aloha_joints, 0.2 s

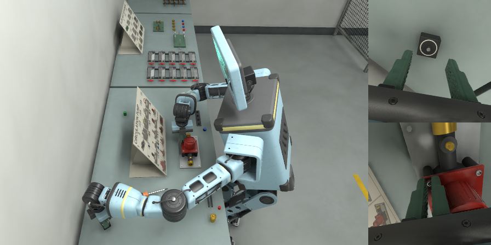R joints 88 11 -71 110 -105 108 160, 365 12 65, -9 4 -100, -92 -38 7, 8. L joints 104 60 -79 57 85 -89 52, 550 573 65, -1 0 -100, -82 57 0, 50. Torso joints 428. Base. Camera 88 1047 1260, 18 -69 -70, -95 -30 4
[1.811, 1.049, -1.381, 1.000, 1.477, -1.552, 0.906, 0.45, 1.540, 0.194, -1.240, 1.917, -1.838, 1.885, 2.796, 0.07, 0.428, 0.000, 0.000, 0.000]

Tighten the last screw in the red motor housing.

[1.808, 1.048, -1.382, 0.998, 1.477, -1.550, 0.905, 0.45, 1.561, 0.212, -1.251, 1.896, -1.778, 1.841, 2.771, 0.21, 0.429, 0.000, 0.000, 0.000]
